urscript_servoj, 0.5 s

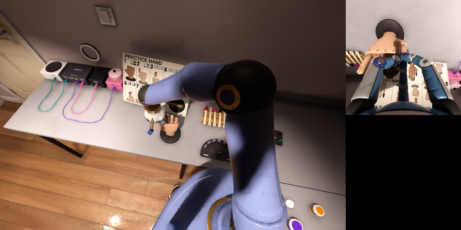R joints -47 38 29 104 -39 41 15, 262 447 166, 15 6 -99, 9 99 8, 0, tips 0 -7 146, 6 4 146, -7 4 147. Torso joints 596. Base. Head 33 59. Camera -3 188 825, 43 28 -86, 54 -84 0
servoj([-0.8251, 0.6602, 0.5007, 1.8232, -0.6734, 0.7159, 0.2541])
rq_move(255)
set_thumb([0.000, -0.007, 0.146])
set_index([0.006, 0.004, 0.146])
set_middle([-0.007, 0.004, 0.147])
set_torso([0.596])
set_base([0.000, 0.000, 0.0000])
set_head([0.5764, 1.0317])

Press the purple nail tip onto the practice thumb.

servoj([-0.8345, 0.6771, 0.4887, 1.8231, -0.6858, 0.7014, 0.2653])
set_thumb([-0.001, 0.003, 0.140])
set_index([-0.009, 0.001, 0.138])
set_middle([0.012, -0.007, 0.134])
set_base([0.000, 0.000, -0.0003])
